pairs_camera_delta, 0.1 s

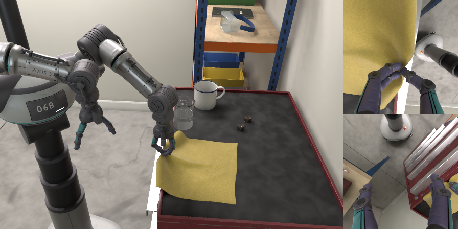R -193 58 756, -1 82 57, 76 -37 54, 83, tips 0 -50 96, 8 49 97, -8 49 97. L -22 105 849, -1 82 57, -100 -5 6, 0, tips 0 5 94, 8 -5 95, -8 -5 95. Camera 1573, 1 -82 -57

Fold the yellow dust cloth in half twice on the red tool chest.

R: position x=+0 y=+0 z=+0 | L: position x=-31 y=-16 z=-12 rotation rx=+0.0 ry=+0.7 rz=+0.8 thumb thumb_x=+0 thumb_y=-3 thumb_z=-1 index index_x=+0 index_y=+2 index_z=-1 middle middle_x=+0 middle_y=+2 middle_z=-1
